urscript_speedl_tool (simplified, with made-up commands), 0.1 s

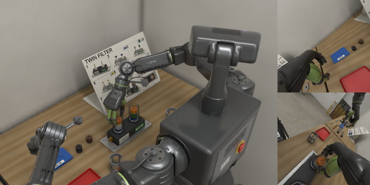R -88 910 963, 0 100 0, -50 0 -87, 42, tips 16 18 125, 24 76 125, 6 75 125, -10 43 56, -22 42 51. L -312 839 696, 0 100 0, 72 0 -69, 35, tips 15 -22 124, 24 -72 125, 7 -72 126, -10 -40 66, -21 -39 60. Base. Camera 1862, 0 62 78, 100 -1 0

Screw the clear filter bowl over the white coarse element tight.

right: speedl(in_tool([0.004, -0.003, -0.001, 0.01, 0.01, -0.20]), a=5)
right: rq_move(146)
right: set_thumb([-0.003, -0.051, 0.005])
right: set_index([0.005, 0.036, 0.001])
right: set_middle([0.000, 0.030, 0.005])
right: set_ring([0.000, 0.000, 0.000])
right: set_little([0.000, 0.000, 0.000])
left: speedl(in_tool([0.000, 0.000, 0.000, 0.00, 0.00, 0.00]), a=5)
left: rq_move(160)
left: set_thumb([0.000, 0.000, 0.000])
left: set_index([0.000, 0.000, 0.000])
left: set_middle([0.000, 0.000, 0.000])
left: set_ring([0.000, 0.000, 0.000])
left: set_little([0.000, 0.000, 0.000])
set_base([0.000, 0.000, 0.00])
